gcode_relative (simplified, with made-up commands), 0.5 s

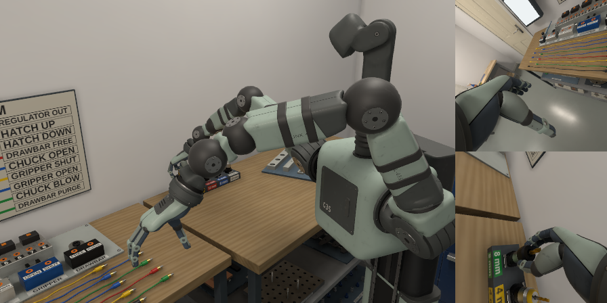R 377 -703 950, -1 1 -100, 90 -43 -1, 26, tips 12 20 104, 21 59 105, 5 59 105, -8 34 50. L 570 72 1155, 0 0 -100, -100 0 0, 81, tips 13 10 103, 18 -89 104, 3 -89 105, -11 -90 102. Base. Camera 644 696 1579, -30 -89 -35, -94 33 -3

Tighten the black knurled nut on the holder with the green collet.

T1 G91 G1 X-0.1 Y-0.5 Z0.6 A-0.6 B0.9 C-60.0 S13.6
T1 M100 (thumb) 0.2 -10.3 3.3
T1 M100 (index) 0.3 4.8 1.2
T1 M100 (middle) 0.3 4.9 1.5
T1 M100 (ring) 0.0 1.0 -1.9
T2 G91 G1 X0.4 Y0.2 Z-0.2
